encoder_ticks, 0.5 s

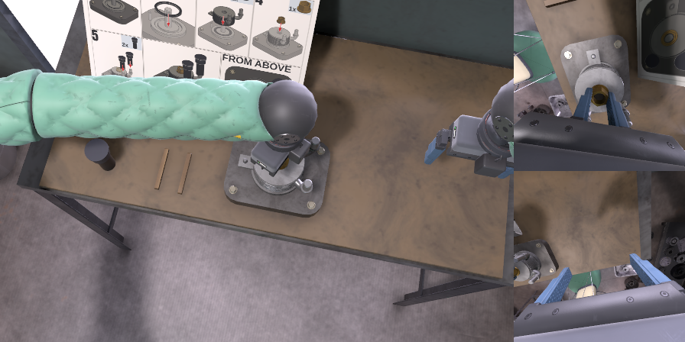R joints 145 80 -121 115 -73 108 47, 575 -537 225, 0 0 -100, -22 -98 0, 106. L joints 108 6 -93 97 -73 87 -36, 624 -246 119, 0 0 -100, 80 -60 0, 27. Torso joints 487. Camera 319 -196 1047, 29 -1 -96, -2 -100 1
3696,2959,676,3351,1221,3274,2584,106,3277,2111,990,3157,1217,3033,1641,27,487

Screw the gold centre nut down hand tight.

3695,2960,675,3352,1220,3273,2584,106,3221,2111,1047,3158,1169,3086,915,17,488
